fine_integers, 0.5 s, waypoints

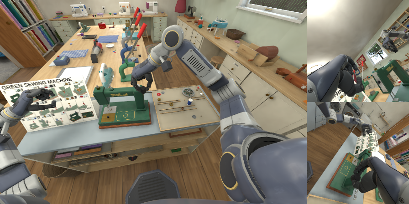R 470 -37 299, 4 -1 -100, 17 99 -1, 19, tips 15 28 124, 24 61 125, 6 64 125, -10 43 56, -22 42 51. L 515 364 272, 46 -79 -41, -23 34 -91, 12, tips 17 -28 106, 17 -66 108, 6 -43 74, -10 -40 66, -21 -39 59. Base. Head -11 50. Camera 110 -14 625, 63 -13 -77, -20 -98 0
47000,-3749,29945,2628,30944,-137,1928,1523,2836,12425,2449,6100,12541,645,6429,12506,-1006,4336,5583,-2162,4150,5138,51522,36380,27223,-6635,23382,-15249,1182,1744,-2780,10607,1747,-6585,10784,636,-4339,7382,-978,-4038,6617,-2136,-3930,5922,0,0,0,-1998,8687

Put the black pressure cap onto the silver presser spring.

53640,14917,31824,2630,31291,14,475,1693,4566,11895,2237,5207,12245,601,5678,12179,-1039,4284,5590,-2089,4062,5224,51508,36449,27254,-6627,23382,-15243,1180,1704,-2767,10605,1748,-6577,10777,634,-4392,7312,-978,-4040,6630,-2120,-3926,5859,10,9,1,-1991,8687
